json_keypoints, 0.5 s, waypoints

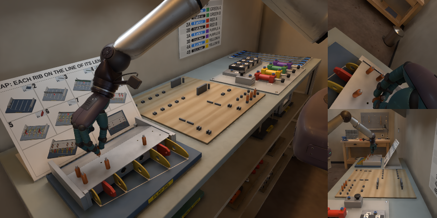R 533 395 111, -1 0 -100, -1 100 0, 3, tips 16 38 124, 24 55 125, 6 56 125, -10 42 58, -22 42 52. Base. Camera 76 590 444, 63 -62 -46, -72 -69 -7
{"arm": {"points": [534.1, 394.8, 230.8, 533.2, 383.0, 110.9, 532.8, 406.0, 110.8], "thumb": [15.6, 37.6, 124.5], "index": [23.6, 55.3, 125.3], "middle": [6.3, 55.9, 125.2], "ring": [-9.9, 41.6, 57.5], "little": [-21.7, 41.5, 52.1]}, "base": [0.0, 0.0, 0.000]}

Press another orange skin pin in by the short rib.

{"arm": {"points": [532.4, 395.8, 218.8, 531.8, 385.9, 98.8, 531.5, 406.0, 98.9], "thumb": [15.3, 45.0, 122.3], "index": [23.1, 51.6, 124.2], "middle": [6.0, 53.5, 123.9], "ring": [-10.0, 41.8, 57.4], "little": [-21.3, 41.1, 52.3]}, "base": [0.1, 0.1, 0.000]}
